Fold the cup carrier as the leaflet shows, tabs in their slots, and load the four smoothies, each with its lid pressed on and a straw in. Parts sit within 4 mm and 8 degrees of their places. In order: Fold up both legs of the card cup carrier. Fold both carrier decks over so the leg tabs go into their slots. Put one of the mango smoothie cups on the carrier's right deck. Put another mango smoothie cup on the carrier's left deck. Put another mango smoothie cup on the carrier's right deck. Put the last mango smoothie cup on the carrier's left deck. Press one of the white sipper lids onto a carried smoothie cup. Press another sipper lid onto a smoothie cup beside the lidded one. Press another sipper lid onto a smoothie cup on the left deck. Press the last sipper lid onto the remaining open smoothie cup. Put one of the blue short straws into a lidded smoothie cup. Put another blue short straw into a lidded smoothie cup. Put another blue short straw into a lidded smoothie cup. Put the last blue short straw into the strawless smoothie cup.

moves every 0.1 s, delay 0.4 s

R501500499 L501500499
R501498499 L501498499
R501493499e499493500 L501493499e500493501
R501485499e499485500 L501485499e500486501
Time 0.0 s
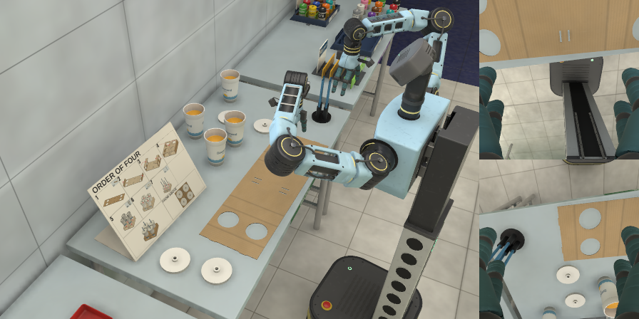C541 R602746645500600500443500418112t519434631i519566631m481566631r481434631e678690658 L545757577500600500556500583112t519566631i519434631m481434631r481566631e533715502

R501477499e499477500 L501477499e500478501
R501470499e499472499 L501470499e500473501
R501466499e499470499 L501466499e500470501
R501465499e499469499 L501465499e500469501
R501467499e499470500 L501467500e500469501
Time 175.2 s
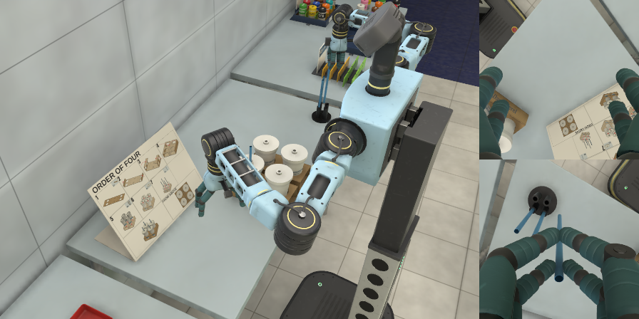C541 R598751688499600501503501400000t518494631i519507630m481510631r481489631e663699646 L488746486500600500405500468105t518560631i519440631m481440631r481561631e533703426

R469482431499498500500
R469484431498497500500
R469485431498497500500
R469487431498497500500e458499518 Le499500500
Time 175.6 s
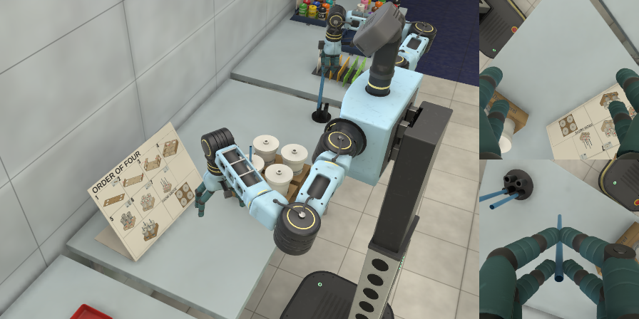C541 R588745668499600502505502400000t518494631i519507630m481510631r481489631e662699646 L488746486500600500405500468105t518560631i519440631m481440631r481561631e533703426

R469488431e451497517
R469489431499497500500e443494516
R469491430
R469493430499497500500
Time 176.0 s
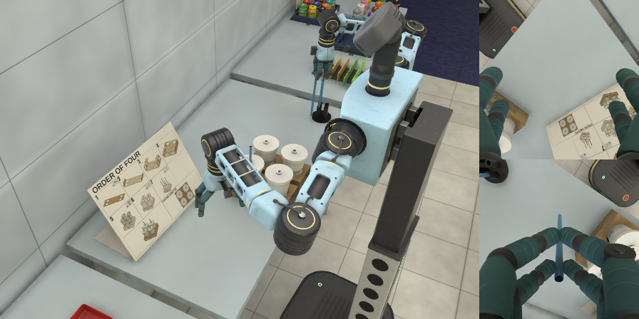C541 R578740647500600501508501400000t518494631i519507630m481510631r481489631e654699651 L488746486500600500405500468105t518560631i519440631m481440631r481561631e533703426

R469494430
R469496430499497500500
R469497430e421490490
R469498429499497501500
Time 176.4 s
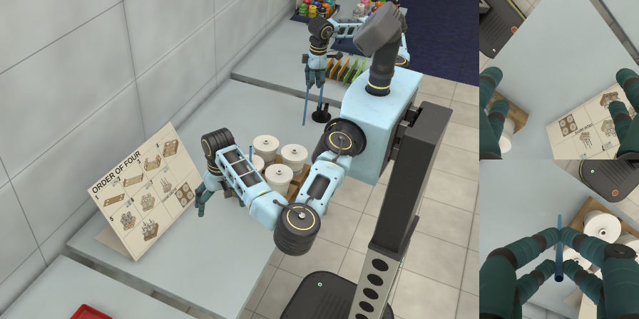C541 R568736626500600501511501401000t518494631i519507630m481510631r481489631e638698656 L488746486500600500405500468105t518560631i519440631m481440631r481561631e533704426

R468499429
R468500429499497501500
R469501431
R471502434498498500500
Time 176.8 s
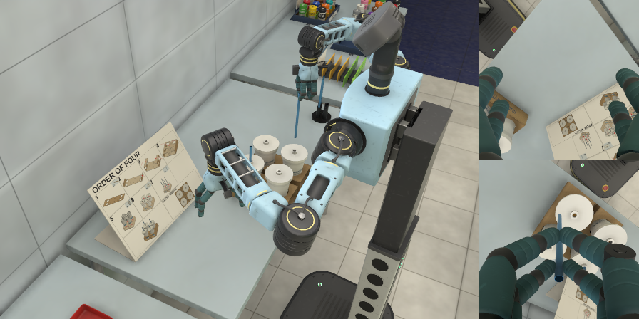C541 R557735605500600501513501401000t518494631i519507630m481510631r481489631e614696657 L487746486500600500405500468105t518560631i519440631m481440631r481561631e533704426

R474505439498498501500
R481511454499498501500
R489517470499498501500
R495515485
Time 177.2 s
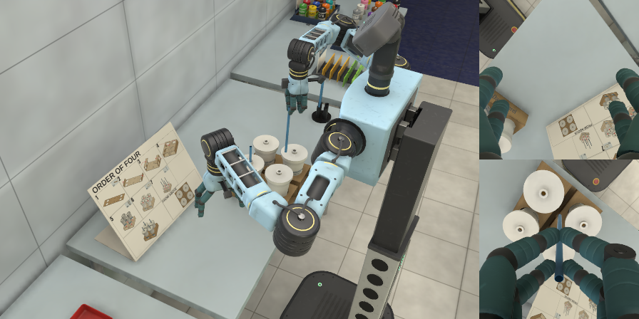C541 R547735584500600502516501401000t518494631i519507630m481510631r481489631e590693648 L487746486500600500405500468105t518560631i519440631m481440631r481561631e533704426

hold
hold
hold
hold
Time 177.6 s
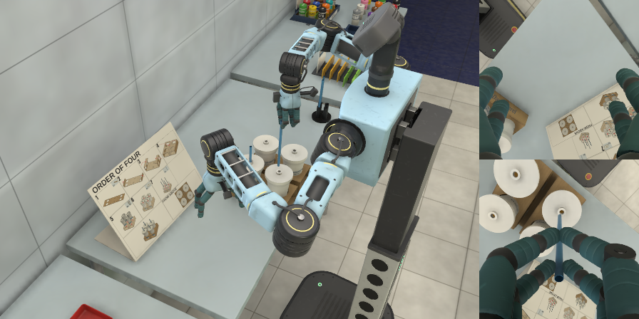C541 R540738570500600501518501402000t518494631i519507630m481510631r481489631e576692637 L487746486500600500405500468105t518560631i519440631m481440631r481561631e533704426

hold
hold
Rt500501499
R504501501
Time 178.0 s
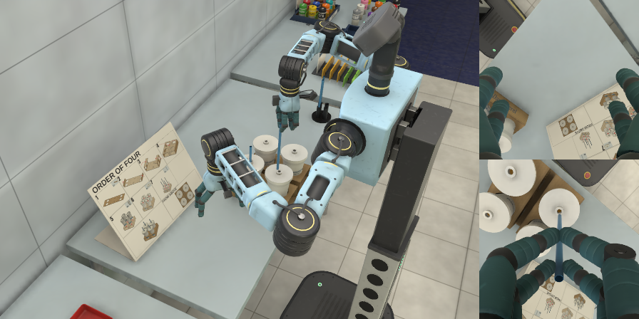C541 R540740569500600500518500402000t518494631i519507630m481510631r481489631e575694636 L487746486500600500405500468105t518560631i519440631m481440631r481561631e533704426

R508504502
R509506503
R507506503
R505505502t500503499
R503505501
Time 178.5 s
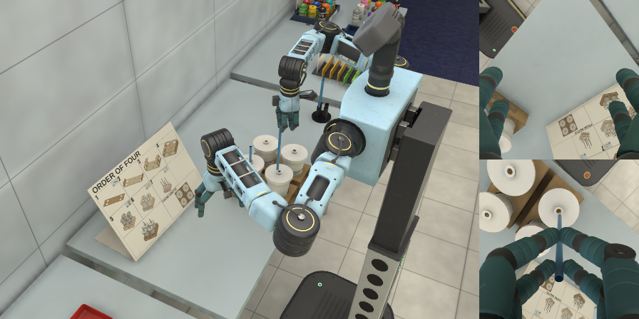C541 R540740569500600500518500402000t518494630i519507630m481510631r481489631e575694636 L487746486500600500405500468105t518560631i519440631m481440631r481561631e534704426

R502505500
R501505500
R501504500
Rt500502499
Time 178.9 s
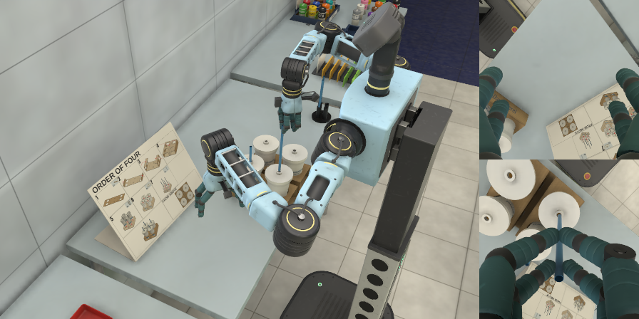C541 R542742570500600500518500402000t518494630i519507630m481510631r481489631e576695637 L487746486500600500405500468105t518560631i519440631m481440631r481561631e534704426

R502501501
hold
hold
Rt500501500i500497499
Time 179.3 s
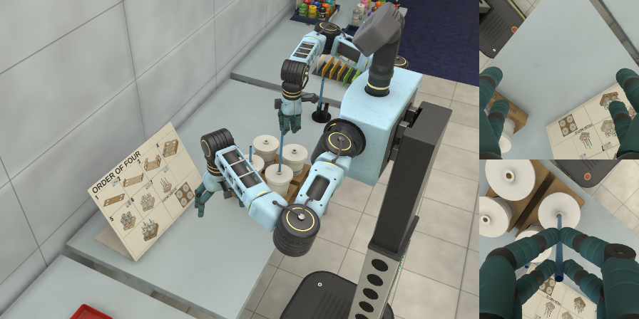C541 R542744570500600500518500402000t518494630i519507630m481510631r481489631e576695637 L487746486500600500405500468105t518560631i519440631m481440631r481561631e534704426

hold
hold
Rt500502499
R502499501
Rt500503499
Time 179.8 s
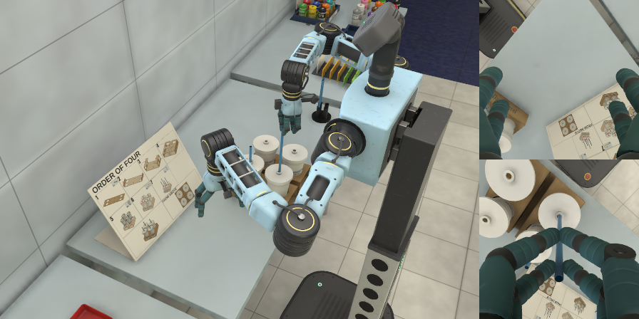C541 R542744570500600500518500402000t518494630i519507630m481510631r481489631e576695638 L487746486500600500405500468105t518560631i519440631m481440631r481561631e534704426

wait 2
R503509500
R503519500
R504532499500500501500
R503541500
R503548500t500501499
R503552500
R503550500
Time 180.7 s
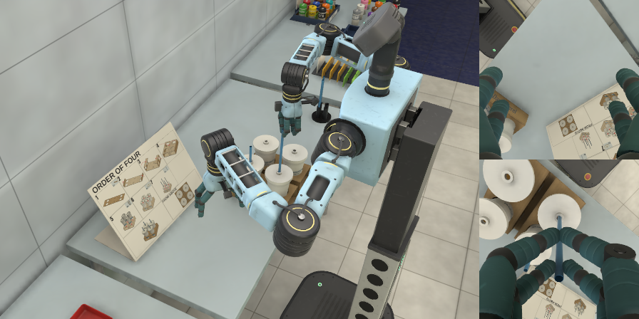C541 R542747570500600500518500402000t518494630i519507631m481510631r481489631e577696638 L487746486500600500405500468105t518560631i519440631m481440631r481561631e534704426

R503546500t500502499
R502536500
R502527500
R502517500
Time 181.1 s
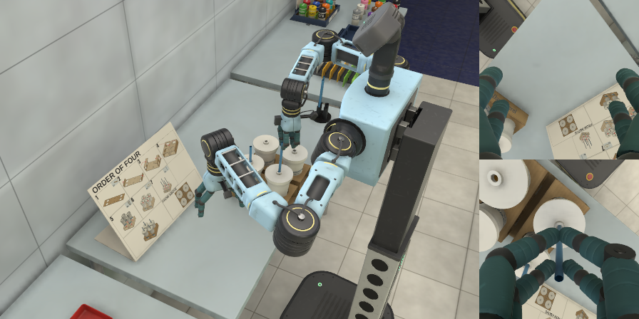C541 R542762570499600500518500402000t518494630i519507631m481510631r481489631e576703638 L487746486500600500405500468105t518560631i519440631m481440631r481561631e533704426

R502511500
hold
R501503500
hold
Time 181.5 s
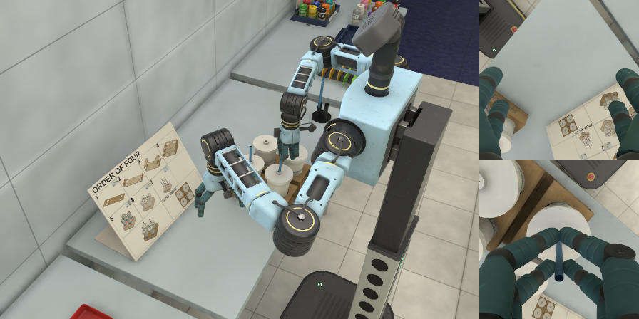C541 R543774569499600500518500402000t518494630i519507631m481510631r481489631e577709637 L487746486500600500405500468105t518560631i519440631m481440631r481561631e534704426

hold
hold
hold
Rt500498500i500501499m500499499r500501499
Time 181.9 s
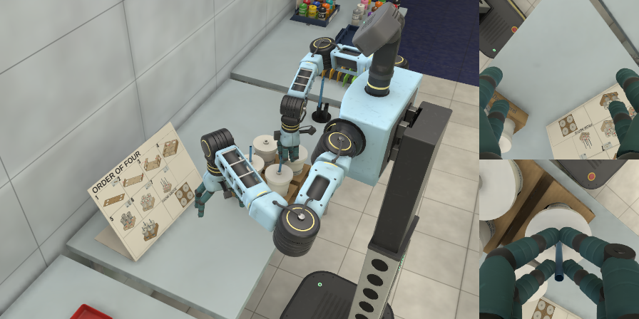C541 R543776569499600500518500402000t518494630i519507631m481510631r481489631e577710637 L487746486500600500405500468105t518560631i519440631m481440631r481561631e534704426

Rt500491501i500508500m500505500r500495500
Rt500487501i500512501m500509500r500491500
Ri500511501m500509501r500491501
Rr500494500
Rm500503500
hold
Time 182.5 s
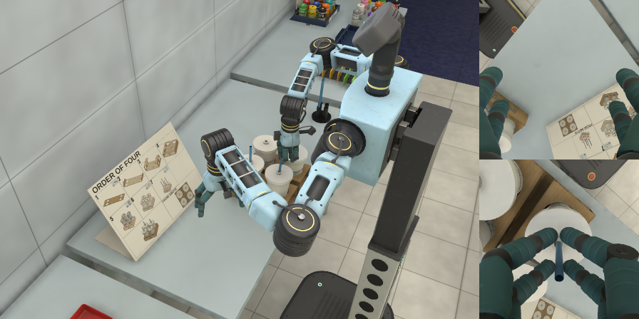C541 R543776569499600500518500402006t518489631i519511630m481512631r481487631e577710637 L487746486500600500405500468105t518560631i519440631m481440631r481561631e534704426

R502497501i500501500
R502487501
R502474502
R505461511500499500500e507478509
R511456524501498500500
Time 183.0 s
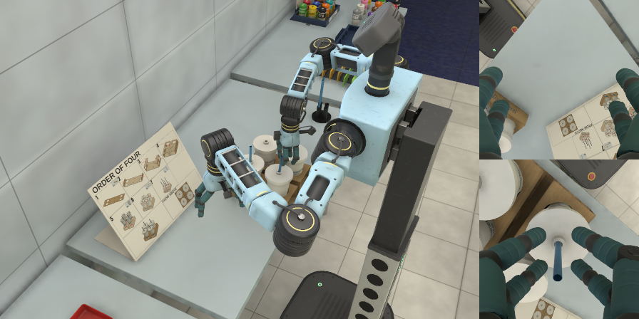C541 R543776569499600500518500402023t518480631i519519631m481520631r481480631e577710637 L487746486500600500405500468105t518560631i519440631m481440631r481561631e534704426

R518465542500497500500
R524479558500496500500
R528491568500496500500
R530497572500496499500
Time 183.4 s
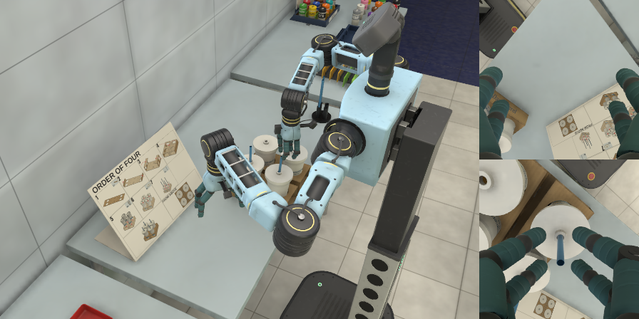C541 R543768571499600500519500402023t518480631i519520631m481520631r481480631e577707638 L487746486500600500405500468105t518560631i519440631m481440631r481561631e534704426

R531499573501496499500
R531500573501496499500
R531500573
R531500574501497499500
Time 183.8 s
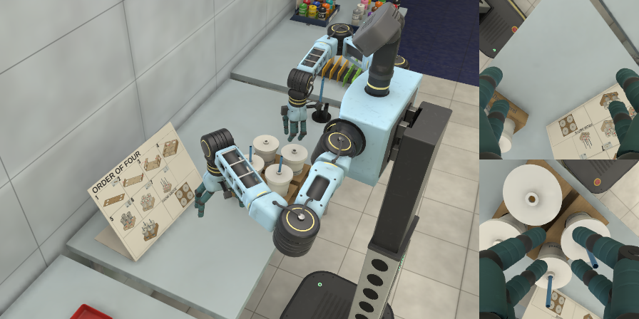C541 R550761588498600500522500403024t518480631i519520631m481520631r481480631e592702649 L487746486500600500405500468105t518560631i519440631m481440631r481561631e534704426

R531500574501497499500
R531500574501496499500
R531500574501496500500
R531500574501496500500
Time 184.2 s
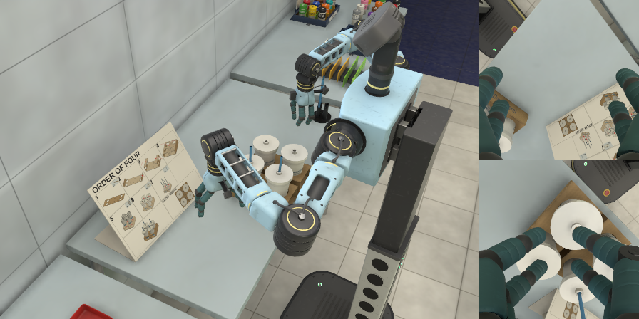C541 R558761610498600500526500403024t518480631i519520631m481520631r481480631e617702657 L487746486500600500405501468105t518560631i519440631m481440631r481561631e534704426

R531500574501496500500
R531500574501497499500
R531500574501497499500
R531500574501497499500
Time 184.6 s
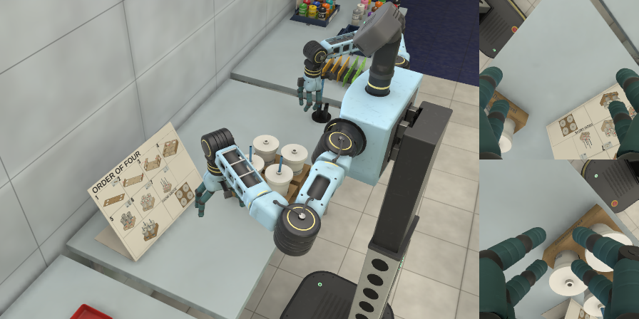C541 R568761633499600499530500405024t518480631i519520631m481520631r481480631e639702656 L488746486500600500405500468105t518560631i519440631m481440631r481561631e534704426

R531500574501496499500
R531499575501496500500
R531499574501496500500
R531500574501497500500
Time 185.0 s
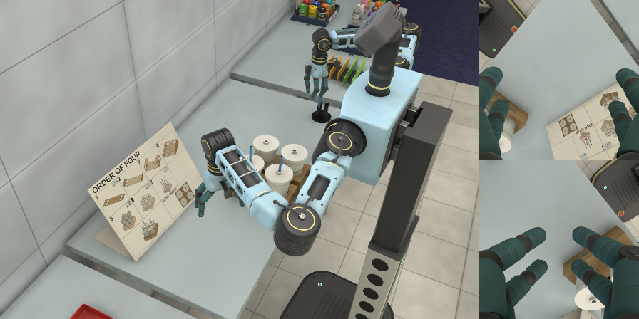C541 R577761656499600499533499406024t518480631i519520631m481520631r481480631e652702652 L488746486500600500405500468105t518560631i519440631m481440631r481561631e533704426

R531500574502497499500
R530500573502497499500
R529503570502496499500
R526507563502496500500
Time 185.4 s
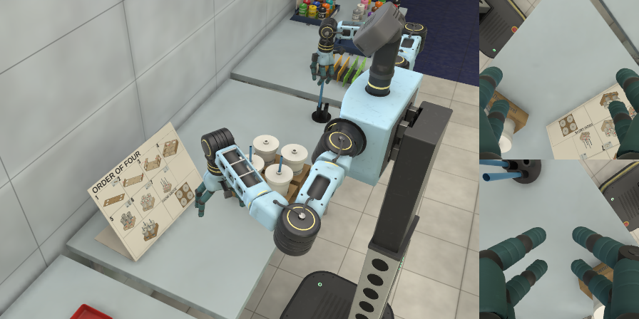C541 R586761679499600498537499407024t518480631i519520631m481520631r481480631e656701650 L488746486500600500405500468105t518560631i519440631m481440631r481561631e533704426

R521515547
R514520529502498500500
R508517514
hold
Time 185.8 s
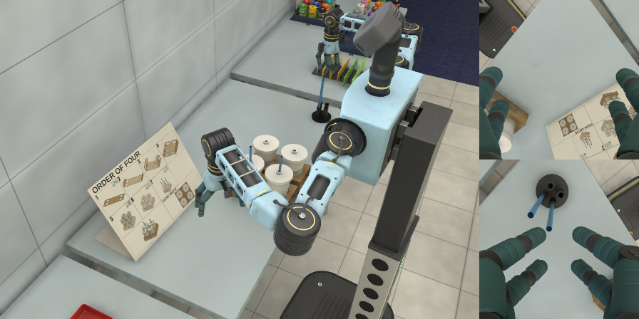C541 R594761701500600498541499409024t518480631i519520631m481520631r481480631e653702651 L488746486500600500405500468105t518560631i519440631m481440631r481561631e533704426

hold
hold
hold
hold
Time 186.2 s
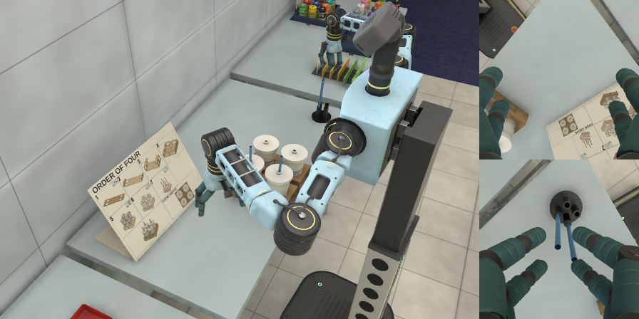C541 R598766711499600499543499410024t518480631i519520631m481520631r481480631e649703653 L488746487500600500405500468105t518560631i519440631m481440631r481561631e533704426

hold
hold
R500500498
hold
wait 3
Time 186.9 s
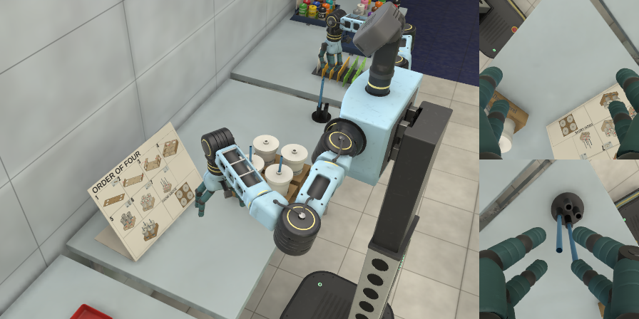C541 R599767711500600500543500410024t518480631i519520631m481520631r481480631e649703653 L488746486500600500405500468105t518560631i519440631m481440631r481561631e533704426

R500507499
R500516499
R500525499
R500530499
R500528499
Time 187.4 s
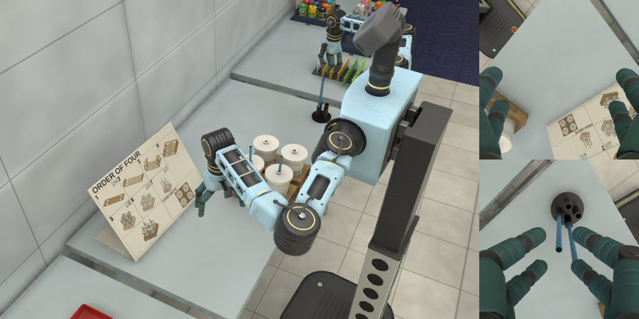C541 R598767711500600500543500410024t518480631i519520631m481520631r481480631e649703653 L488746486500600500405500468105t518560631i519440631m481440631r481561631e533704426

R501523499500500500500
R501515499
hold
hold
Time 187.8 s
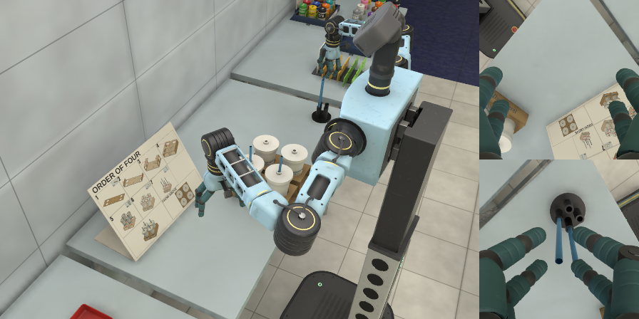C541 R598775711500600500543500410024t518480631i519520631m481520631r481480631e647704654 L488746486500600500405500468105t518560631i519440631m481440631r481561631e533704426

hold
hold
Rt500505500i500495500m500495500r500505500
hold
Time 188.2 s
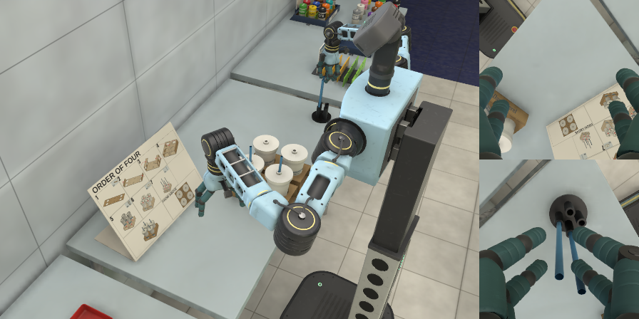C541 R598780711500600500543500410024t518480631i519520631m481520631r481480631e646706654 L488746486500600500405500468105t518560631i519440631m481440631r481561631e533704426

Rt500505500i500495500
Rt500505500i500495500m500495500r500505500
Rt500505500i500495500m500495500r500504500
Rt500505500i500495500r500504500
Rt500505500i500495500m500495500r500505500
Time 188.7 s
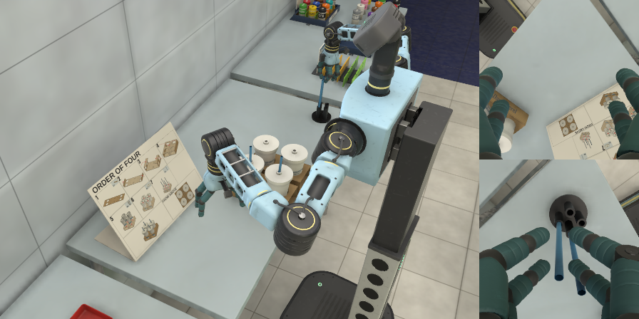C541 R598780711500600500543500410016t518485631i519516631m481516631r481483631e646706654 L488746486500600500405500468105t518560631i519440631m481440631r481561631e533704426

Rt500505500i500495500m500495500
Rt500505500i500495500m500501500r500499500
Rt500501499i500498499m500498499r500502499
Rt500503498i500494497m500493497r500507497
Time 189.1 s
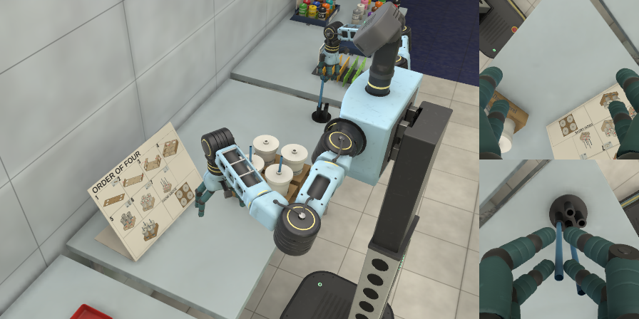C541 R598780711500600500543500410005t518490631i519511631m481512631r481488631e646706654 L488746486500600500405500468105t518560631i519440631m481440631r481561631e533704426

Rt500507496i500489494m500487494r500513494
Rt500510495i500485492m500483492r500517492
Rt500503498i500495497m500493497r500508497
Rt500501500i500498499m500496499r500505499
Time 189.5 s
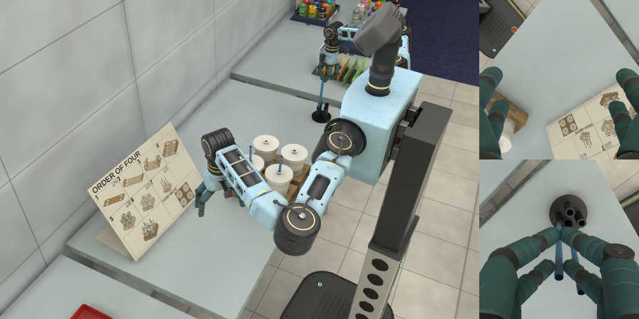C541 R598780711500600500543500410000t518494631i519508631m481511631r481488631e646706654 L488746486500600500405500468105t518560631i519440631m481440631r481561631e533704426

hold
Rt500501499i500498499
R501497499t500501499r500505498
R501487499
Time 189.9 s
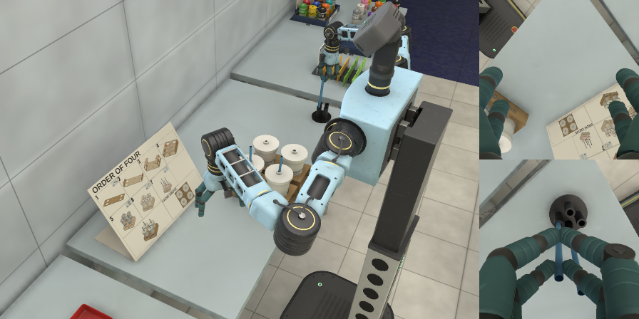C541 R598780711500600500543500410000t518495630i519507630m481510631r481490631e646706654 L488746486500600500405500468105t518560631i519440631m481440631r481561631e533704426

R501473499
R500454499
R501440497i500497499
R508435489
R515438478
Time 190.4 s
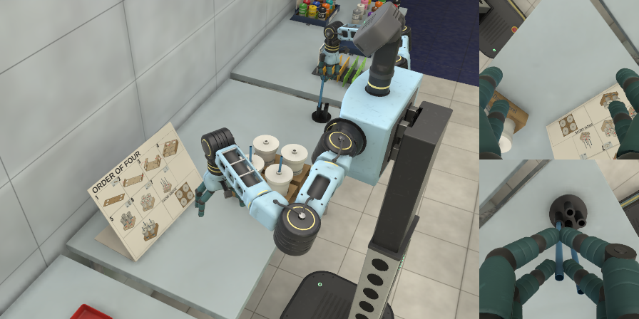C541 R598779711500600500543500410000t518494630i519507630m481511631r481489631e646705654 L488746486500600500405500468105t518560631i519440631m481440631r481561631e533704426

R523451461t500502500
R526463446i500497499
R519474434
R507480427t500502499e536497476
